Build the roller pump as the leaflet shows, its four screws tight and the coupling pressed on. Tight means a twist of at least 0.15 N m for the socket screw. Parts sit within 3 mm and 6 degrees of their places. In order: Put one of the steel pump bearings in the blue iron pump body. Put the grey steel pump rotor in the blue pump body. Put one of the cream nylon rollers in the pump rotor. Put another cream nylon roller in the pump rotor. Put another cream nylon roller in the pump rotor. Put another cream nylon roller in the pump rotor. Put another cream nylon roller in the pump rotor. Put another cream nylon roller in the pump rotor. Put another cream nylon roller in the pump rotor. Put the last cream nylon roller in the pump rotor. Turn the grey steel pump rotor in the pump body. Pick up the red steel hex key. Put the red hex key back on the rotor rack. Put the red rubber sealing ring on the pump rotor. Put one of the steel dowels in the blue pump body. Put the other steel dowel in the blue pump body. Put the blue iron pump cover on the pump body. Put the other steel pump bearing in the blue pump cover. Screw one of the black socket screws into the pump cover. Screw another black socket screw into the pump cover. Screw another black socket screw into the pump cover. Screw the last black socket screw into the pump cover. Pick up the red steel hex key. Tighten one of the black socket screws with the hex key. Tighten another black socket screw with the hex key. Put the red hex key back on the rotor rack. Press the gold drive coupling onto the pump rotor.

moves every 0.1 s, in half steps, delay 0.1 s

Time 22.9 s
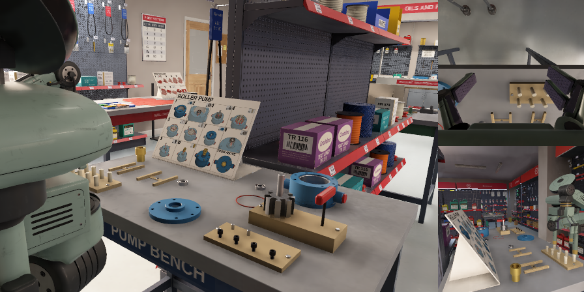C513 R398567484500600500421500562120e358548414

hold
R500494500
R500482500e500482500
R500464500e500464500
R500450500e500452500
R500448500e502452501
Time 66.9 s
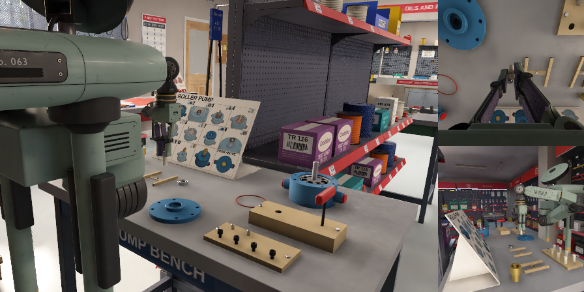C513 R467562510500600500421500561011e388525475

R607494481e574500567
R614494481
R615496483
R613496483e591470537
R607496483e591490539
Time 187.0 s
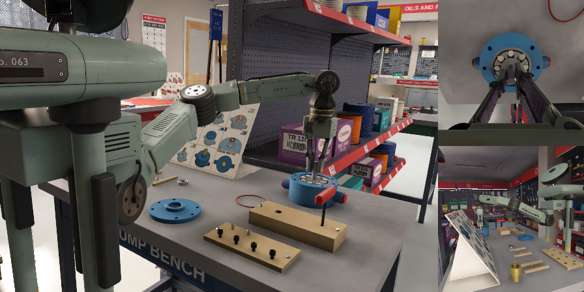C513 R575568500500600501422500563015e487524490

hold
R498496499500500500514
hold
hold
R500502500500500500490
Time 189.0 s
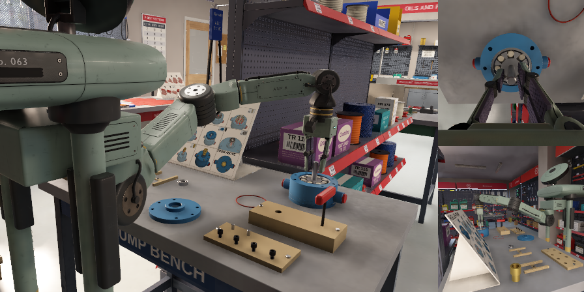C513 R575567500501600501422500563026e487524490

hold
R500492500500500500505
R500482500500500500508
R500466500
R499456502500500500510
R494456507
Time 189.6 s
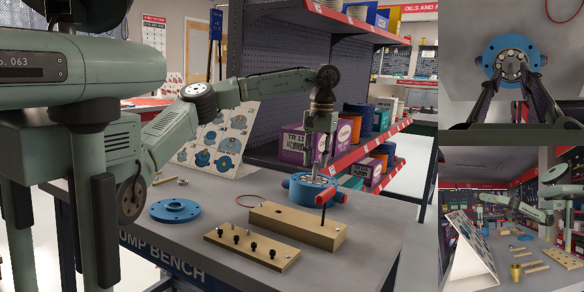C513 R575561500501600501422500563039e488522488

R490462514500500500516
R486472519500498500500e495486494
R484482520499498502510
R487488517
R490492512
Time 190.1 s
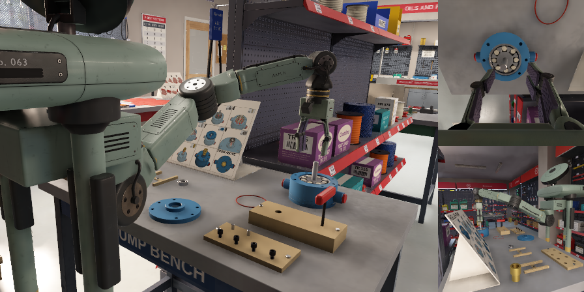C513 R571554504500600500422500562060e487520487

hold
hold
hold
R501500496500502500500
R499502489500506500504
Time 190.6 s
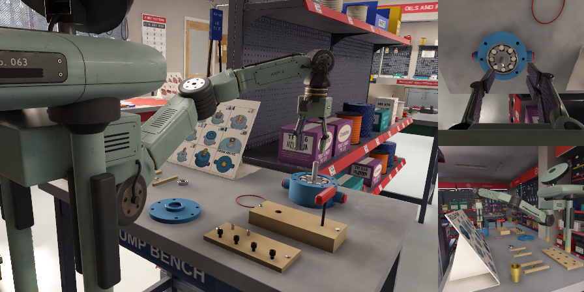C513 R571554504500600500422500563061e487520487

R498502479500514500500
R496502470500520500507
R495500461500526500500
R494500457500532500504e485492502
R495502453500534500500
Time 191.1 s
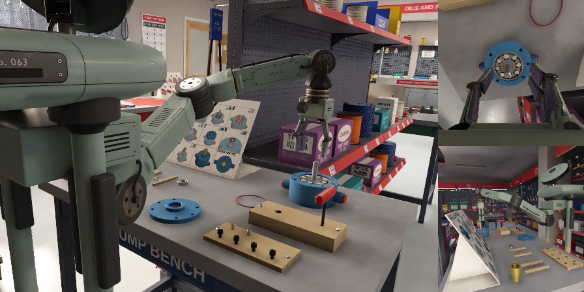C513 R570554496500600501436500577073e483519488

R494502450500534500504
R494500450498532499500
R494500455498532501503
R497500453499532502500e498496499
R497502451500532500504
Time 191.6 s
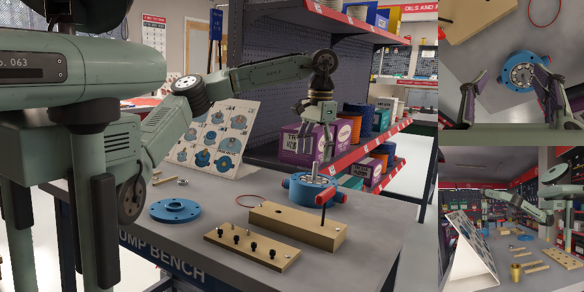C513 R569554483500600501463500593081e482518489

R496502451500532500500
R493502452498534501504
R495500453498534501500
R494500455500532500504e501498496
R493502454500532500500
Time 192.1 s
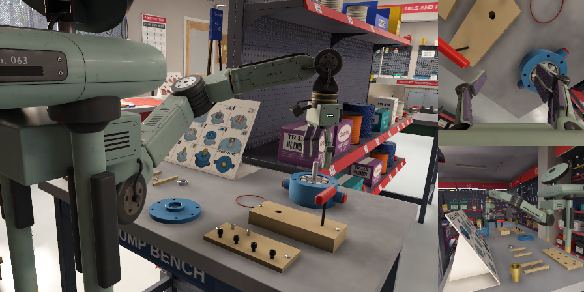C513 R567555470500600500492500600094e482518489

R493502452500532500504
R495502453500532500500
R493502452500532500504
R495500453499532502500e510500495
R495500453499534502504
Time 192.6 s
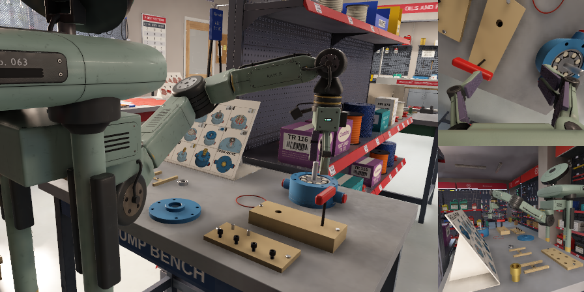C513 R566555458501600501522499597103e484519488

R495500453500532500500
R495502453498532499504
R495500453498532499500
R495500453499532502503e517500490
R496500457500528500500
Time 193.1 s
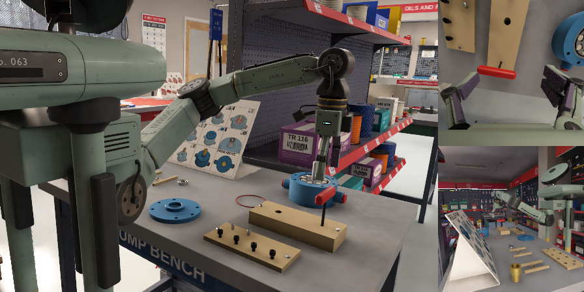C513 R564555445500600500550500587115e488520487

R497500462500524500500
R497502474500518500500
R500502487500510500500
R500502494
hold
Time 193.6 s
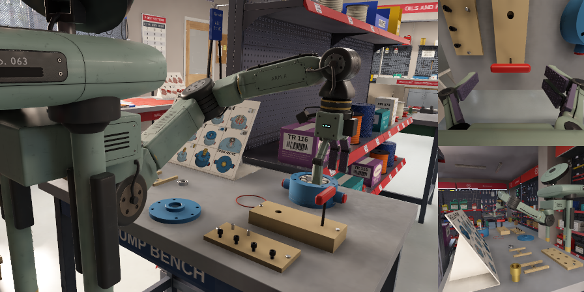C513 R564555439501600500562499579114e491521485

hold
hold
R500508500499500502497
R500518500499500502492
R500528500500500500500
R500532500
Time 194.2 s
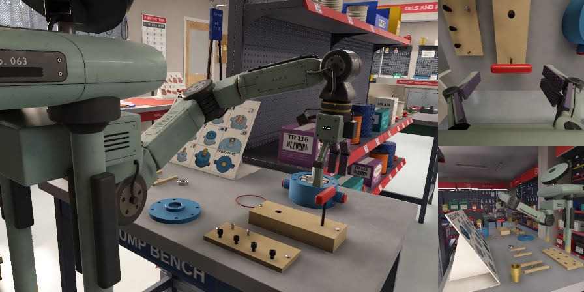C513 R564558439500600500562500579106e491522486

R500530500500500500497e496508507
R500528500500500500496
R500524500
R502522501
hold
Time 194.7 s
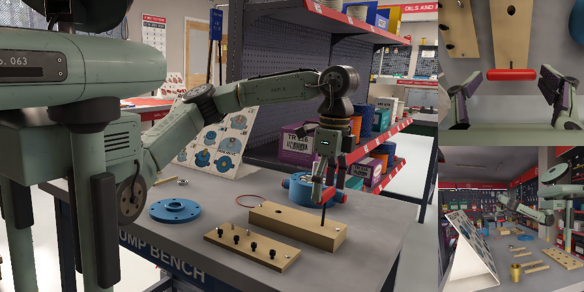C513 R564566439500600500562500579102e491525488

hold
hold
R500500500
R500500500500500500497
R500502500500500500507
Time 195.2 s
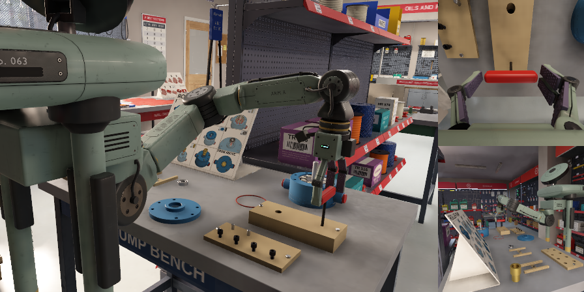C513 R564567439500600500562500579102e491525488

R498502499500500500504
R498502501
hold
hold
hold
R500502500500500500479
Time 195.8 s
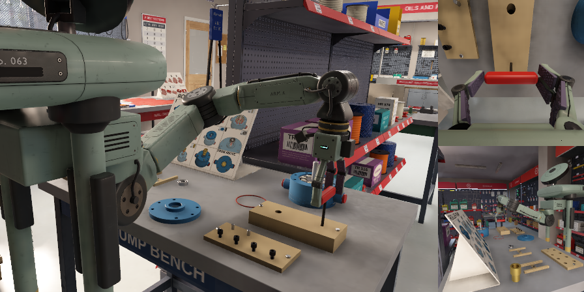C513 R564567439500600500562500579096e491526488

hold
R500500500
hold
hold
hold
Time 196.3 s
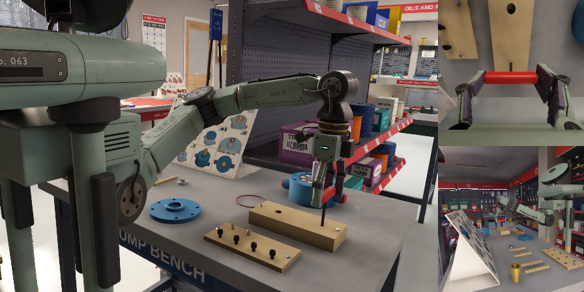C513 R564567439500600500562500579089e491526488

hold
hold
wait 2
R500492500
R498480499
R500460500
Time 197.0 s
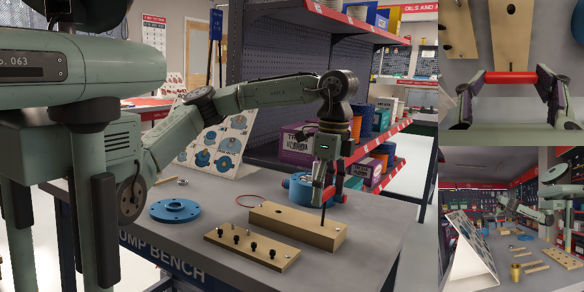C513 R564565439500600500562500579089e491525488

R502444501e498472485
R502432501
R503432505
R509448526500494500500
R516468546500486500500e493486494
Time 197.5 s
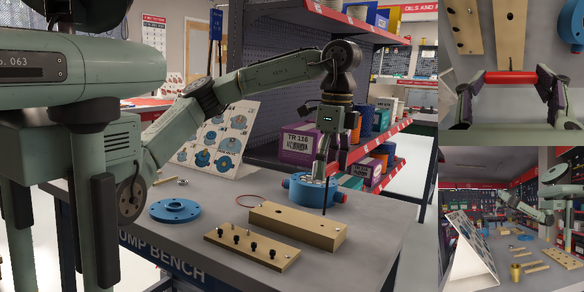C513 R565549441500600500561500580089e491519484

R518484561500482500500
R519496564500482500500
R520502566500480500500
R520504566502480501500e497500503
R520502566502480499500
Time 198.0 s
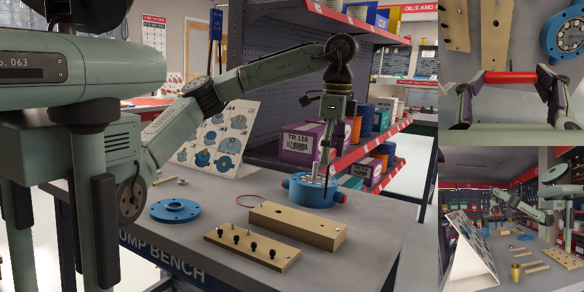C513 R570548458500600500546501589089e490519485

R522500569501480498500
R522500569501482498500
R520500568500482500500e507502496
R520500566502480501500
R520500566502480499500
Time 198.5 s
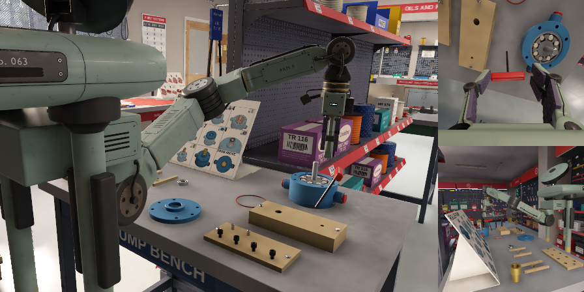C513 R575547476500600499529501596075e492520484

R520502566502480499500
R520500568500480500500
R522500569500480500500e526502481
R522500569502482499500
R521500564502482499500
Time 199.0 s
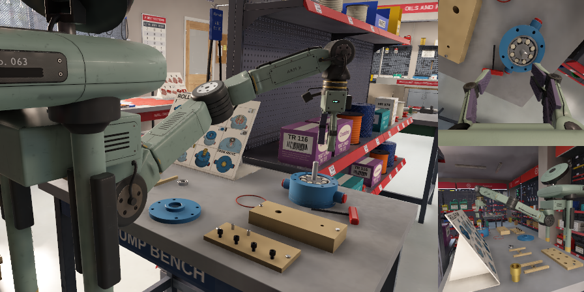C513 R581548495500600499511501599075e499522480

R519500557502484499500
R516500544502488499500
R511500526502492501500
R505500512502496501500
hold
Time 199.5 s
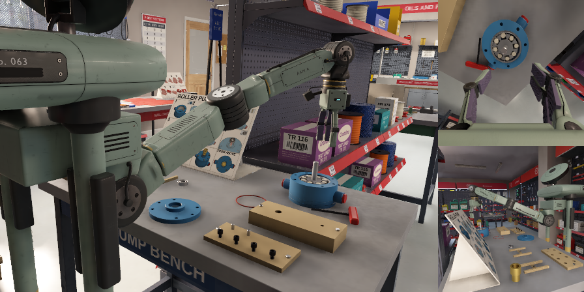C513 R584548505500600500501500600075e508523473

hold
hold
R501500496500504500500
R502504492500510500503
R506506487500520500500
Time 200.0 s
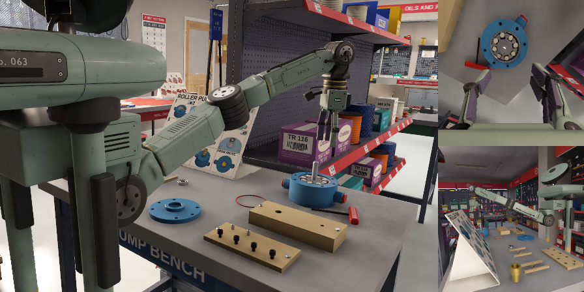C513 R584548504500600500504500600076e507523474

R507508483500526500494
R508508479500530500500
R509510478500534500490
R509510476500536500500
R509508478500534500500e498498501
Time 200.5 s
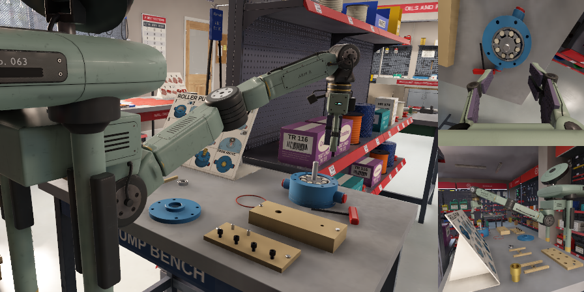C513 R586550498500600500533500595068e506525475

R509508478500534500500
R509506478500534500496
R509508478498534499500
R509510478498534499500
R506508479500534500500
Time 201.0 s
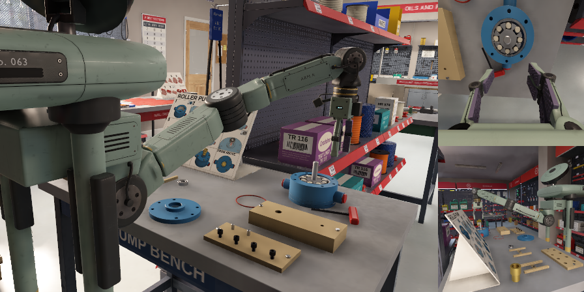C513 R589553492500600500560500580064e506525476

R507508477500534500496
R509508476500534500500
R511510476500534500500e503500497
R509510478500534500500
R507508477500534500496
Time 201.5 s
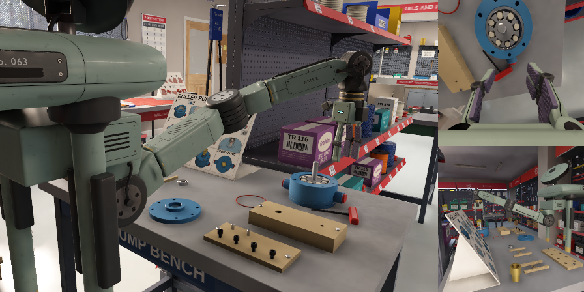C513 R591555486500600500582500557060e507526476

R509508478500534500500
R511508478500534500500
R509510478500536500500
R509510478500534500496
R509510478500534500500
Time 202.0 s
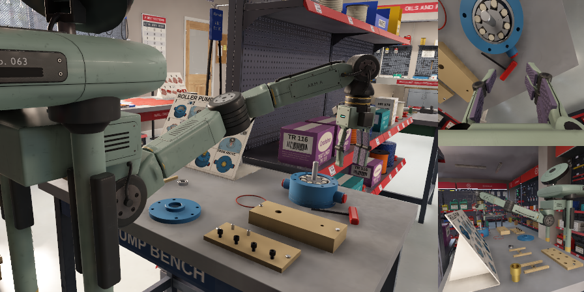C513 R593557480500600500596500528051e508528475

R509512476500534500497e506502495
R509520478500534500500
R507530481500534500497
R506544485500534500500
R504556485500534500500
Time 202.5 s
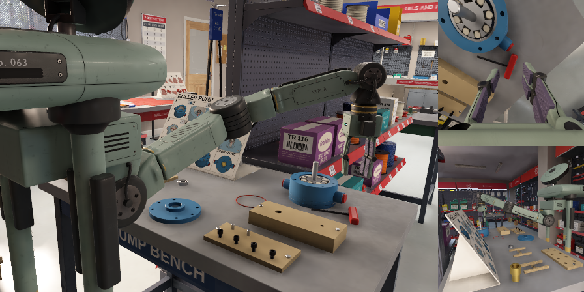C513 R595564474500600501600500496044e509531476

R502562486498532499497e494528521
R501560488498530499495
R500546492500522500500
R500530494500514500500
R499514498
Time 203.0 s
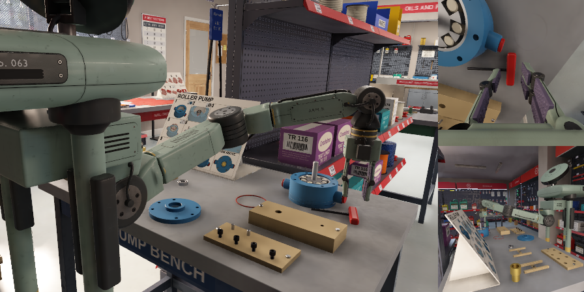C513 R596577471500600500596500473040e508538480

R500504500500502500500
hold
hold
R500506500
R499512502500502500497
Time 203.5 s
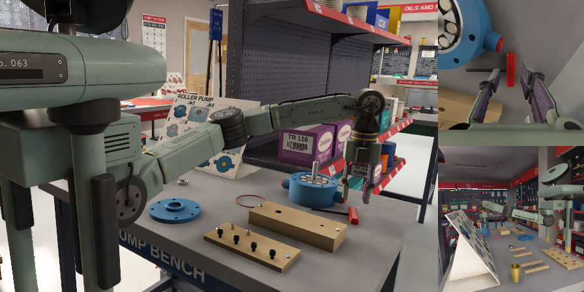C513 R596578471500600500596500472040e508538480

R499520502500502500507
R499526502
R501530502
R502528501
R500526500500502500500e498506506
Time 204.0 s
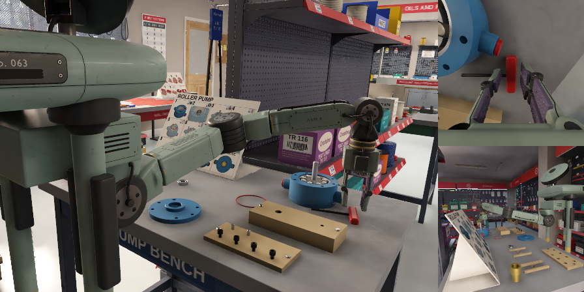C513 R596585472500600500596500471037e507542482

R500526500
R500522500500500500503
R500518500
R498508499500500500497
hold
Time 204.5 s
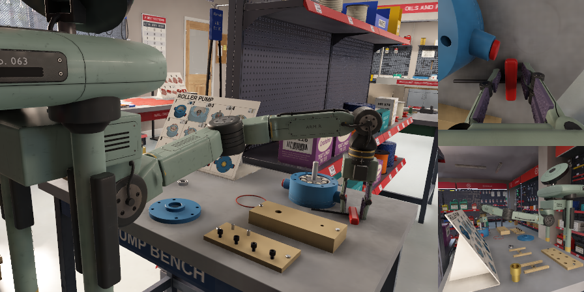C513 R596590472500600500596500471038e507544483

hold
hold
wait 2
R500500500500500500465
hold
hold
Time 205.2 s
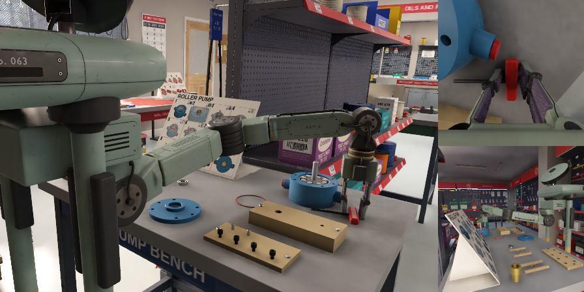C513 R596590472500600500596500471025e507544483

hold
hold
hold
hold
hold
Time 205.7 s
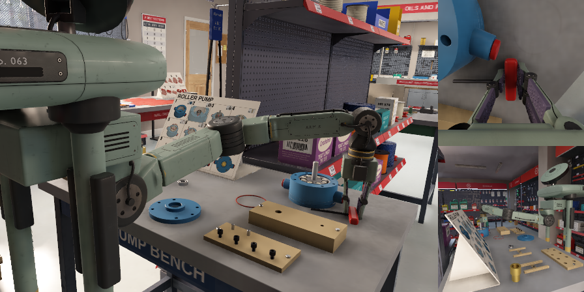C513 R596590472500600500596500471021e507544483

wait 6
R502490501
R502480501
R501462498
R500448500
R500440500
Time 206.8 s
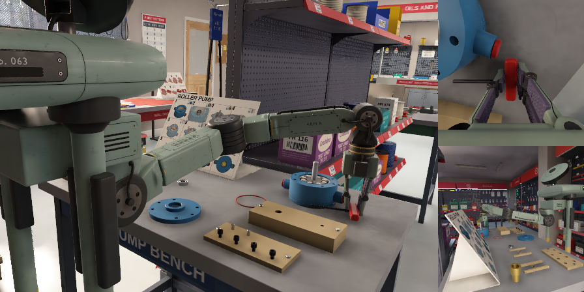C513 R596584472500600500596500471021e508541482

R500440500e505466483
R499440502
R500438500
R501440498
R501446498
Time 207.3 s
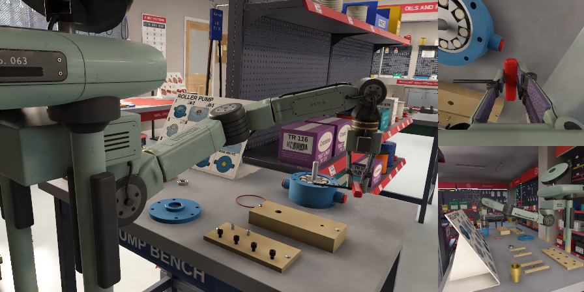C513 R596568472500600500596500470021e509533477

R501458498
R498472499
R500486500
hold
hold
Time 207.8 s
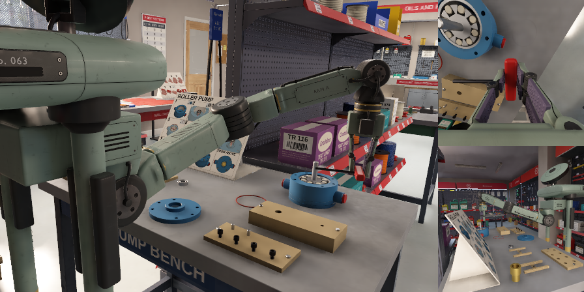C513 R596560472500600500596500471021e511530474

hold
R499500502501498496500
R499498502502496492500e482492513
R499494504503492488500
R498490508505490483500
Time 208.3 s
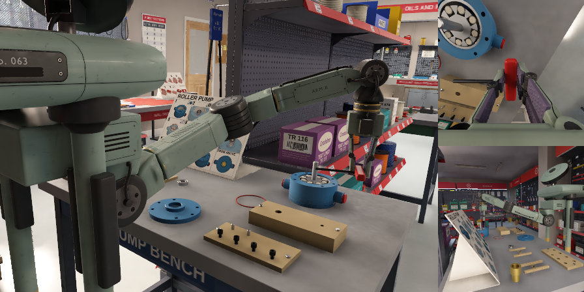C513 R596560472504600502596497472021e507529476

R499490510507486477500
R499490510508484473500
R499490510508484473500
R499490510505486474500
R499490512505486474500
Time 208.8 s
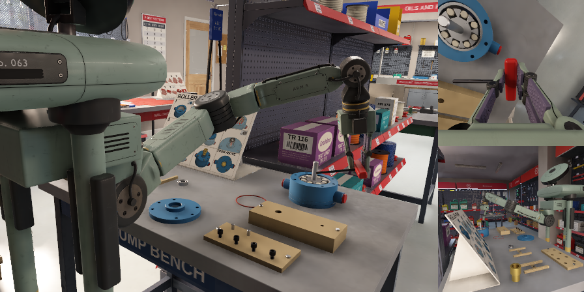C513 R596557474525596511596477484021e495528486

R499490512508484473500e463516533
R498488508508484473500
R500490508508484473500
R499490510508486473500
R499488510508486473500
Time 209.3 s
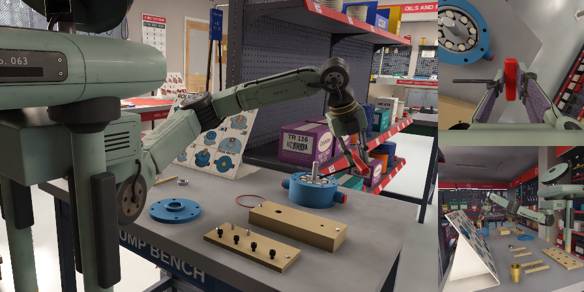C513 R595554477545587522589455496021e486530493

R499490510508484473500
R499490510508484473500
R497490510510484474500
R497488510509486476500e482512511
R499486510508484473500e490526514
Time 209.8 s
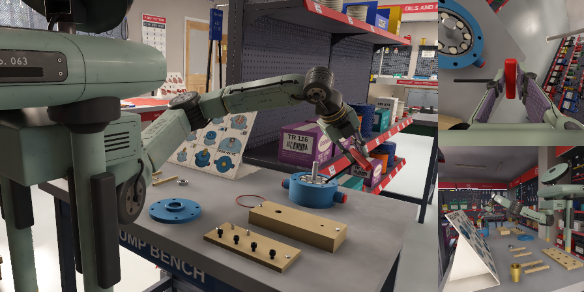C513 R595551480561571536575434503021e478531497

R499488512508484473500
R499490512508484473500
R497488510510484474500
R497488510509484476500
R497488510508484473500
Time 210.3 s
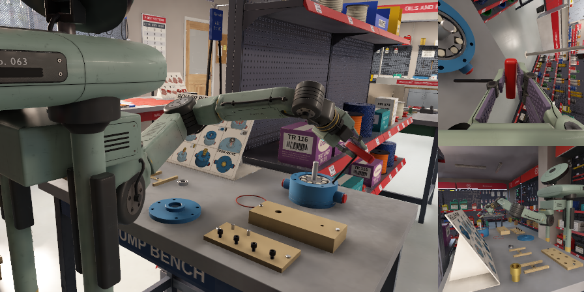C513 R594548482570551550556418507021e476534499

R499490510508484473500
R499490510508484473500
R497488510510484474500
R495488509510484474500
R495486509508484473500
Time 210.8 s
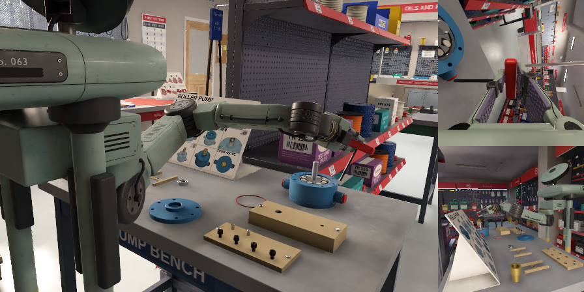C513 R593545485571529564533406507021e477537499

R497488510507484475500
R497488512510484474500
R494490515510484474500
R484496527507486475500
R472502538506488479500e483512510
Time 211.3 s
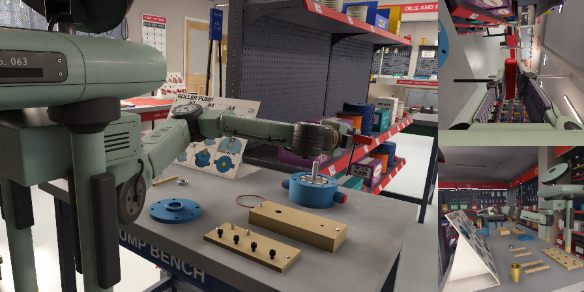C513 R592542489566507575509400502021e480540499

R464510546504492487500
R459514548502496492500
R459518548
R465516540e452504515
R478510527
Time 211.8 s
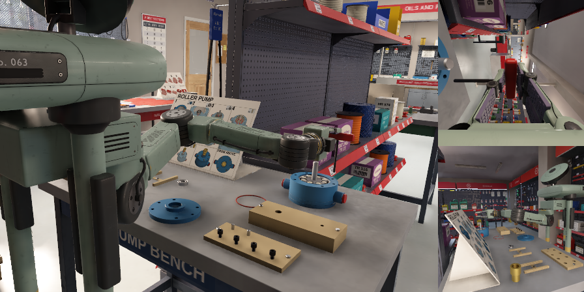C513 R582545501562500578499400500021e468543504

R485506516
R493506510
hold
hold
hold
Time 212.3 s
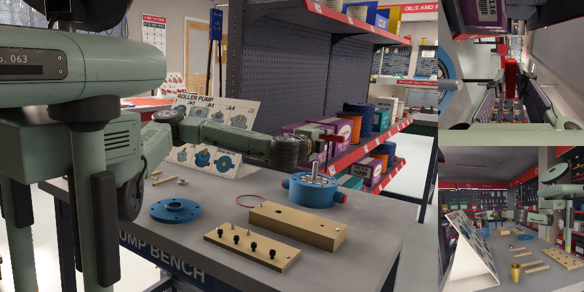C513 R579547504562500578499400500021e465544505

R496500505500504500500
R492500512500510500500
R489502518500516500500
R487504517500516500500
R483508516500512500500
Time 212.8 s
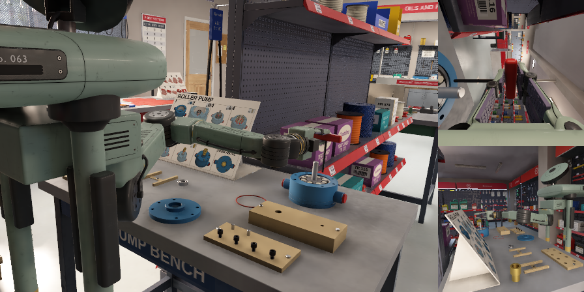C513 R577547507569500572500400500021e456545506

R482510513500508500500
R483508508
R486506504
R491504502
hold
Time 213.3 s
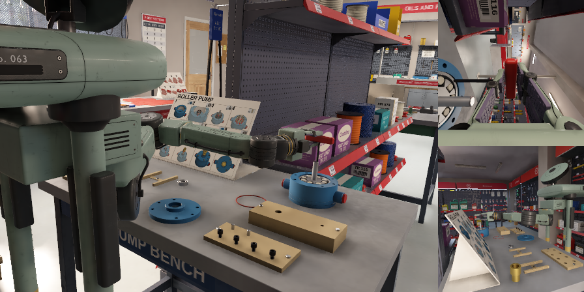C513 R573549509572500570500400500021e449547507

hold
R499502502
R499504502
R499506502
R499506502
R499506502
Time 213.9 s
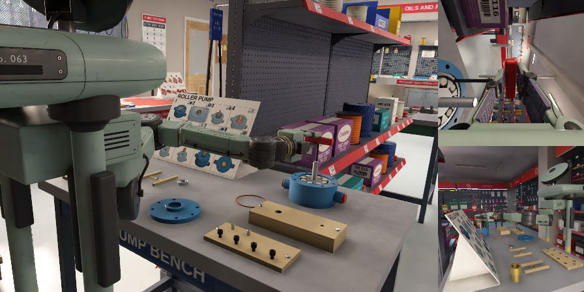C513 R573550509572500570500400500021e449548507

R499504502
R499502502
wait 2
R500500500
hold
R500502500
R500504500
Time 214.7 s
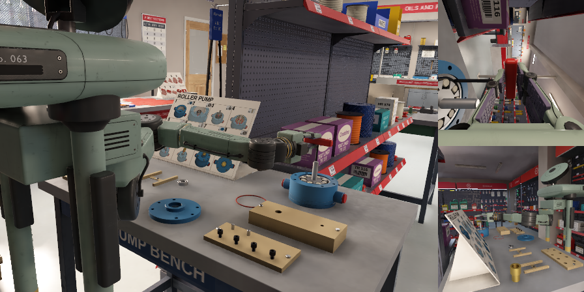C513 R573551510572500570500400500021e448548507

R500506500e501496498
R500506500
R502508501
R502510501
hold
